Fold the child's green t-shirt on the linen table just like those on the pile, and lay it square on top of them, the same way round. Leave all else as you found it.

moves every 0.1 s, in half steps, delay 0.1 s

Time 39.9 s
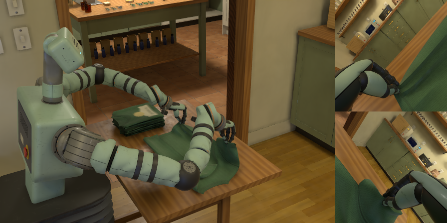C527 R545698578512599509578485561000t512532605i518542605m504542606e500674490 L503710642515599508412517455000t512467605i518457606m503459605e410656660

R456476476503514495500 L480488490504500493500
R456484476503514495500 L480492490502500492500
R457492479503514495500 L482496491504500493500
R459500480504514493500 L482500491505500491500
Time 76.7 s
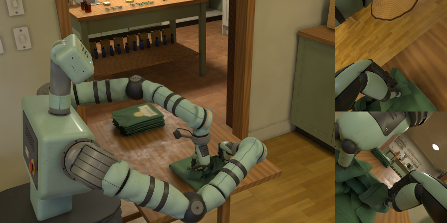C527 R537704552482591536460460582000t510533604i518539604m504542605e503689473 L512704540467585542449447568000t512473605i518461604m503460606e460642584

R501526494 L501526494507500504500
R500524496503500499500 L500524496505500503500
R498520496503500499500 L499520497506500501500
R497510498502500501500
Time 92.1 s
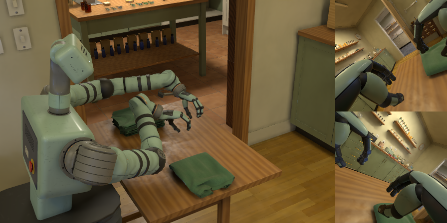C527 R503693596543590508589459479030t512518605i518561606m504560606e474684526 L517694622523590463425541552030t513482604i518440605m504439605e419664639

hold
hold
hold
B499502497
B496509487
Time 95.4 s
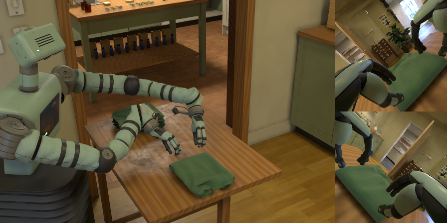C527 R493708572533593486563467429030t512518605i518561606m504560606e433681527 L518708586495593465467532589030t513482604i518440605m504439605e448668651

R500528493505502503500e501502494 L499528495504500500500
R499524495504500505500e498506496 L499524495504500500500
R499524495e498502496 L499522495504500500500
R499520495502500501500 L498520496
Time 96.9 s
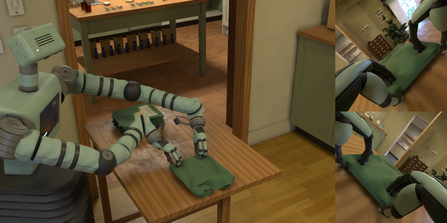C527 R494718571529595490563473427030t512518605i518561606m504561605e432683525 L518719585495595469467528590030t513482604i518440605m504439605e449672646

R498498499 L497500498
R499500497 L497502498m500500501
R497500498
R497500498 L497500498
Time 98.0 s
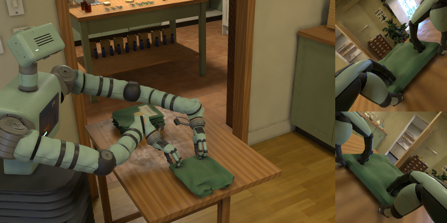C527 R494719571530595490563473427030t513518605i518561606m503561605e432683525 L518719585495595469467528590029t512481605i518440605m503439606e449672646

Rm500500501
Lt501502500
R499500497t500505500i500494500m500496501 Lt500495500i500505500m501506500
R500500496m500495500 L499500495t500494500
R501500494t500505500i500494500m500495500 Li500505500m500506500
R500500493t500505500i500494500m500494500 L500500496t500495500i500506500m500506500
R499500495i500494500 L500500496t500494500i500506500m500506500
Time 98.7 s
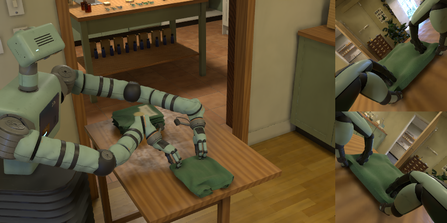C527 R494719570530595490563473427021t513522605i518555606m503556605e432683525 L519719584495595469467528590021t513477605i518444606m503444606e449672645

R499500495t500505500i500493500m500495500 L499500495i500506500m500506500
R500500493500500500500t499505500i500492500m500494500 Lt500493499i500507499m500507499
R500502493t499506499i500492499m500494499 L500502496502500501500t499493499i500507499m500507499
R500502493t499506500i500491499m500494500 L500502496t499493499i500507499m500502499
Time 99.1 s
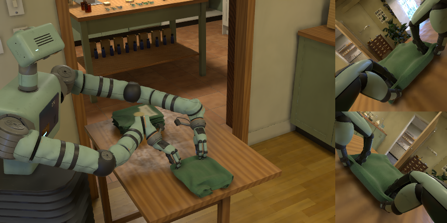C527 R495719569530595490563472427011t513527605i518550607m503552606e432683524 L519719583495595469467528590010t513472605i518450606m503449606e449672644

Rt499506500i500491498m500494500 L499502495
R499502495t499501499i499496498m500494499 L499502495t499499499i500507499
R500504493t500510497i499491497m500496498 L501500494t500492498i499506498m500503499
R500504493t501525490i498482492m501491495 Lt502478491i499514494m500508497
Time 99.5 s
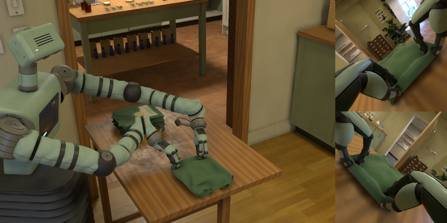C527 R495719568530595490563472427007t514527606i518546606m503548606e433683523 L519719582494595469467528590008t513472605i518453606m504449605e450672642

R499502495t504537481i497474487m501487493 Lt504465482i498522488m500512495
Rt504540477i497472484m501486493 Lt505463478i498524486m501513494
L497498498i497524486
R498500496 Lt505464478i498524486
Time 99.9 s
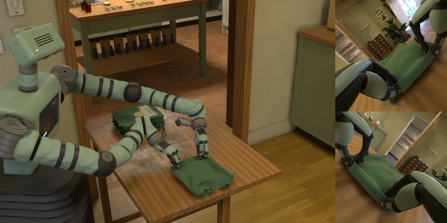C527 R495719568530595490563472427002t514529605i518543606m503544604e433683523 L520719582494595469467527590002t513468604i518455605m504453604e450672642

hold
hold
Lt505464478
L498498499i498525486
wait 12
R498490496 L497488498
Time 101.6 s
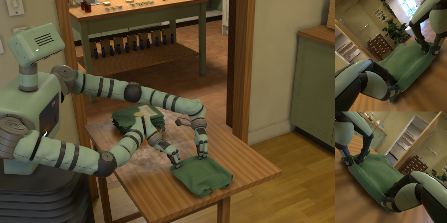C527 R495719568530595490563472427001t514529605i518543606m502544604e433683523 L520719582494595469467527590002t513468604i518455605m506453604e450672642

R497480493502498501500 L497474498502498501500
R497472493 L495466497502496501500
R497468493500498500500 L493464496
R494464494500496500500 L494460499500496500500
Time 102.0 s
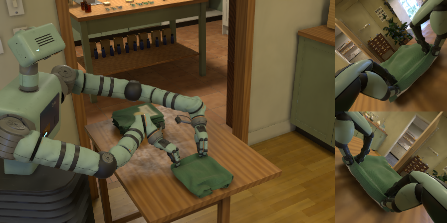C527 R495715567529595491564473428001t514529605i518543606m502543604e433683521 L520715581494595470466526590002t513468604i518455605m506453604e450670645

R494462494502496501500 L493456496502494501500
R495460492502496501500 L491454495503494502500
R496458491502494501500e510488483 L490454497503494502500
R496456488503492502500e511486478 L490452497503492502500
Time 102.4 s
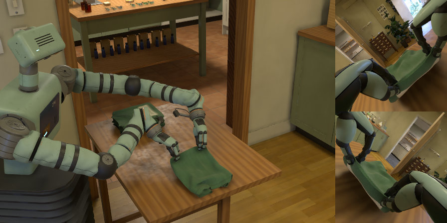C527 R495708566529595493566474430001t514529605i518543606m502543604e434682520 L519707581495596471462525589002t513468604i518455605m506453604e450665649

R494456487503492502500e508490479 L488452497503490502500
R491454488503492502500 L486450496503490502500
R490454489503490502500 L484448495503492502500
R491452488503490502500 L481450496503488502500m498512494e498462515
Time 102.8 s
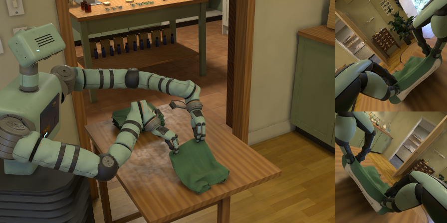C527 R494697564528596498572478434001t514529605i518543606m502543604e435681514 L516695581495596474455522587002t512468604i518455605m506453604e449657655

R491452488503490502500 L480450498502486504500e496458519
R487452490503486502500 L478450498502484504500
R483452490502482504500 L472452500502482504500t506463478
R484450488502482504500e508484475 L469452500502482504500
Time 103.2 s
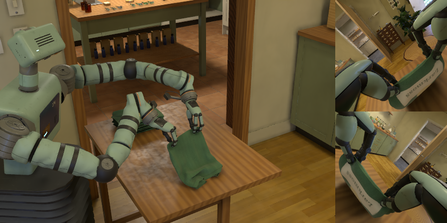C527 R492687562526597503578481441001t515529605i518543606m502543604e436680511 L512685581496597475444518581001t512468604i517455606m501454604e447647661

R482452487503482502500e514472466 L467454501502482504500
R481452486503480502500e515464460 L464454502503482502500i498526485
R481452486502480504500e514458457 L464456502503482502500
R481454486502482504500e514454457 L465458500502482504500t507463478
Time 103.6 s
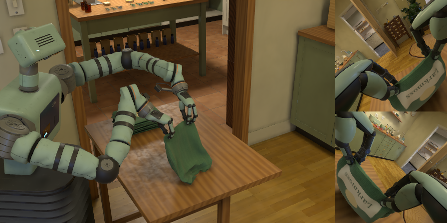C527 R489678560524597508586483451001t515529605i518543606m503542604e438676506 L506676581498597477434516574001t511468604i518454606m500454605e445639665

R478456487502482504500e511456458 L465460500504482505500m504512494
R478458487502482504500e508458460 L465462500504482505500
R479462488504482505500e504460463 L464466497501484505500
R479464488503480507500e500464465 L464466497501484505500
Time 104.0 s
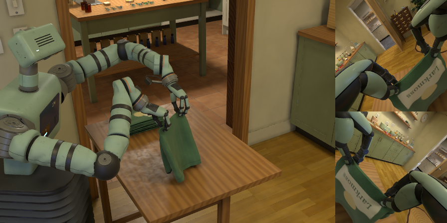C527 R485669558520597513592486464001t515529605i518543606m503542604e441665496 L499668582499598479424513564000t512466604i518454606m504452605e441630668

R478466489501480505500e499464467 L465468500502484504500m500514493
R477466491502484504500e499468471 L463470499501484503500
R478470494502484504500t503540476e497480477 L466474498501486503500
R480472495502484504500e498490485 L469476497502488504500
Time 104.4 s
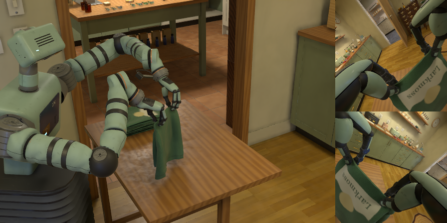C527 R481663556515597517597490477000t516529605i518543606m503542603e441657488 L492662582499598479416510554000t512466604i518454606m508452606e438624669

R481474493501486503500e497498489 L471478499502488504500
R481478493501488503500 L471480499503488502500
R483480494501490503500 L475482499502490501500
R489488495502494501500 L485488498
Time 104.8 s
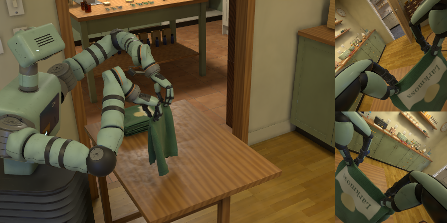C527 R477658555511598519599492487000t516529605i518543606m503541603e440654485 L485657582499598480411508546000t512466604i518454606m508452606e436619670

R495494497 L494494499
hold
hold
hold
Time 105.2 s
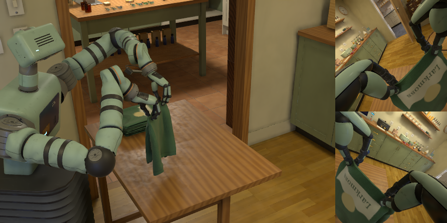C527 R476656554510597520599492490000t516529605i518543606m503541603e440654484 L484656581499598480410507544000t512466604i518454606m508452606e435618670

hold
R496496500
hold
hold
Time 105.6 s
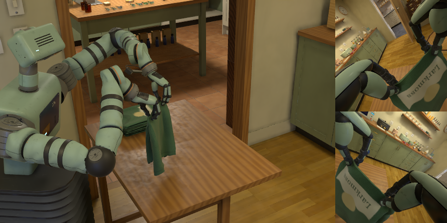C527 R476656554510597520599492490000t516529605i518543606m503541603e440654484 L484656581499598480410507544000t512466604i518454606m508452606e435618670

hold
hold
hold
hold
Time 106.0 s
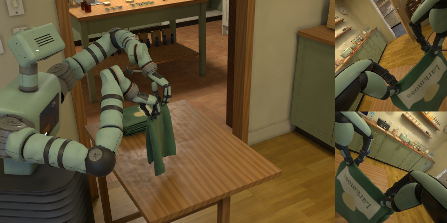C527 R476656554510597520599492490000t516529605i518543606m503541603e440654484 L484656581498598480410507544000t512466604i518454606m508452606e435618670

hold
hold
hold
hold
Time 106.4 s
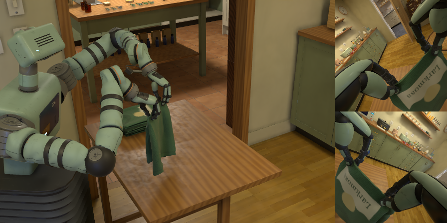C527 R476656554510597520599492490000t516529605i518543606m503541603e440654484 L484656581499598480410507544000t512466604i518454606m508452606e435618670

hold
hold
hold
hold
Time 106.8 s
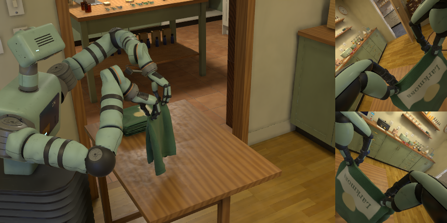C527 R476656554510597520599492490000t516529605i518543606m503541603e440654484 L484656581498598480410507544000t512466604i518454606m508452606e435618670

R487494499500496500500 L485494498500498500500
R477492495502494501500 L472492497499496502500
R469488493502492501500 L461488495499496502500
R465488493501490503500 L458488496501494503500
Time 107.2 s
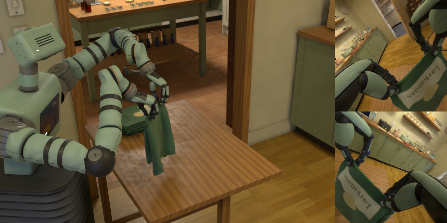C527 R474656554509597521599493492000t516529605i518543606m503541603e439653483 L481656581498598480410507542000t512466604i518455606m508452606e435617670

R460486492501490503500 L455488494501494503500
R460486492502490501500e495496485 L452488494499494502500
R459486491502490501500e494500487 L450486493499494502500
R457486493501488503500 L449486495501494503500
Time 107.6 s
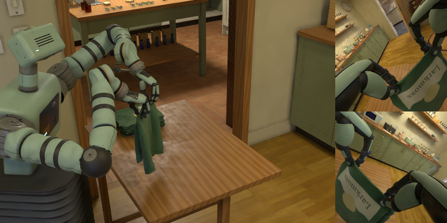C527 R466654553507597522600493499000t516529605i518543606m503541603e438651479 L471654580498598479408506538000t512466604i518455606m508452606e432614671

R457486493501488503500 L448486494501494503500
R456486492501488503500 L448488494498494503500
R459486491502490501500 L450486493499494502500
R460486492503490502500 L452486494501494503500
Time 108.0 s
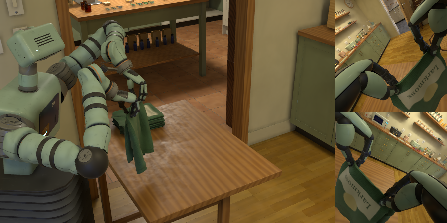C527 R455651551503597524599494509000t516529605i518543606m503541603e436647474 L459651579498598478406505533000t512466604i518455606m508452606e429609670

R462488493501490503500e496500491 L455488494501494503500
R465488493501490503500 L458488496499494502500
R471488494501492503500i497472484 L463490496499496502500
R474492496501494503500 L469492497499496502500
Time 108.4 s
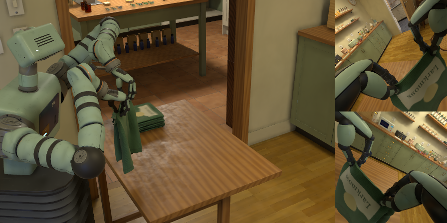C527 R448649550500597525599495516000t517529605i518543606m503541603e435645472 L450649578498598478404504528000t511466604i518455606m508452606e428604669

R485494498 L482494499
R494496499500498500500t502541476m501492496
hold
L497498501
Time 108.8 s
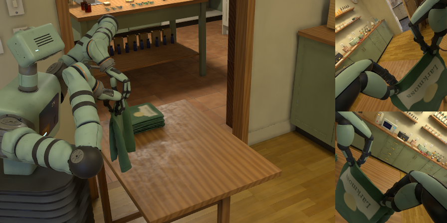C527 R445648549499597525598496518000t517529605i518542605m505540603e434645471 L447649577497597478404503527000t511466604i518455606m508452606e427603668

Ri496473484
hold
hold
L497496501
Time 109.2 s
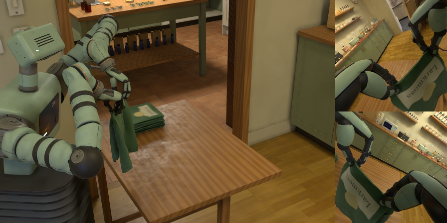C527 R445648549499597525598496518000t518529605i518542605m506540603e434645471 L447649577497597478404503527000t511466604i518455606m508452606e427603668

hold
hold
L497498501
hold
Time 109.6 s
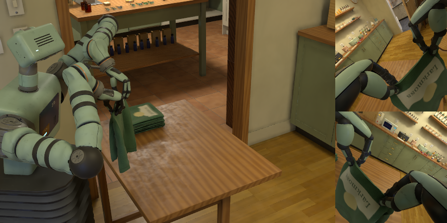C527 R445648549499597525598496518000t518529605i518542605m506540603e434645471 L447649578497597478404503527000t511466604i518455606m508452606e427603669

B500501502
B498503509
B496507522
B494512535
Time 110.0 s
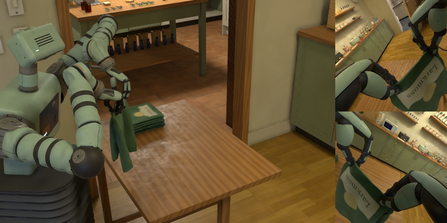C527 R446649550499597525598496519000t518529605i518542605m506540603e435645472 L447649579497598478403503526000t511466604i518455606m508452606e426604670

L495496509 B492517547
B490520558
B488522566
B487524570
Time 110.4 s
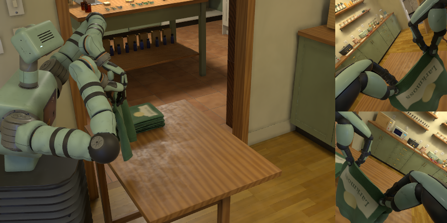C527 R444649575495597525593496535000t518529605i518542605m506540603e448644500 L440649603501597478401503510000t511466604i518455606m508452606e401603692

B486525572
B486524572
R497496498 B487523569
B489521562
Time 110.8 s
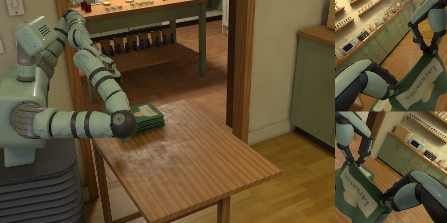C527 R436648602490597523585496553000t518529605i518542605m506539603e454644525 L427649629505597478401503490000t510466604i518455606m508452606e376603707

B491518553
B493514542
B495510530
B497505516
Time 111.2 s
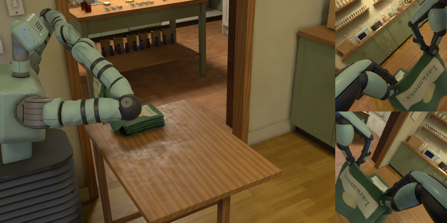C527 R425648626486597521574496567000t518529605i518542605m506539603e456645554 L411649651509597479404503473000t510466604i518455606m508452606e346603718

hold
hold
hold
hold
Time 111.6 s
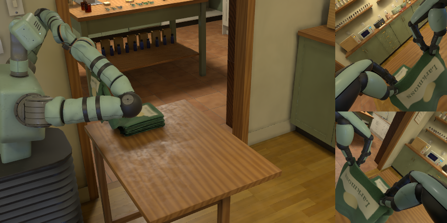C527 R424648627486597521573496568000t518529605i518542605m506539603e456645555 L410649652509597480404503471000t510466604i518455606m508452606e344604718

hold
hold
hold
hold
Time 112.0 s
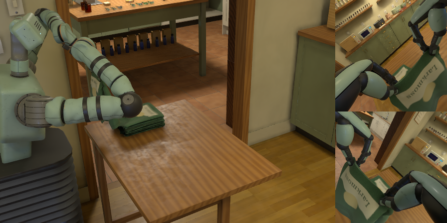C527 R423648627486597521573496568000t518529605i518542605m506539603e456645555 L410649652510597480404503471000t510466604i518455606m508452606e344603718

hold
hold
hold
hold
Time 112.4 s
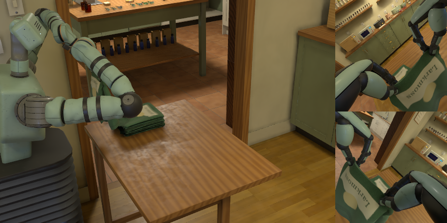C527 R424648627486597521573496568000t518529605i518542605m506539603e456645555 L410649652509597480404503471000t510466604i518455606m508452606e344603718

hold
hold
hold
hold
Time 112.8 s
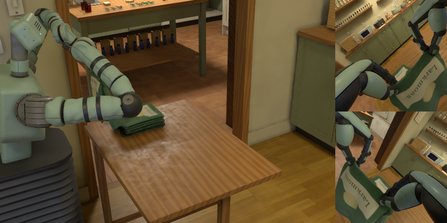C527 R424648627486597521573496568000t518529605i518542605m506539603e456645555 L410649652510597480404503471000t510466604i518455606m508452606e344603718

hold
hold
hold
hold
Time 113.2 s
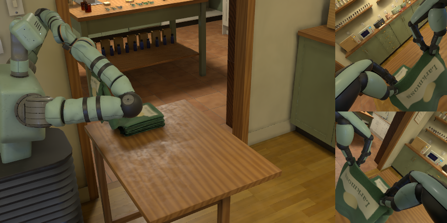C527 R424648627486597521573496568000t518529605i518542605m506539603e456645555 L410649652510597480404503471000t510466604i518455606m508452606e344603718

hold
hold
hold
hold
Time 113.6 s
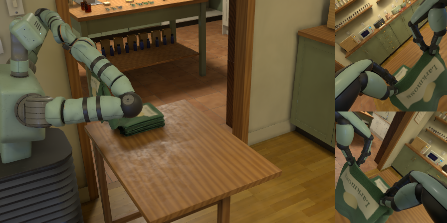C527 R424648627486597521573496568000t518529605i518542605m506539603e456645555 L410649652510597480404503471000t510466604i518455606m508452606e344603718

R497500498498500503500 L498500499498500503500
R494504499498502508500 L496504500496502507500
R493506500497502510500 L495508501495502509500
R493508500497502510500 L496508502495502509500
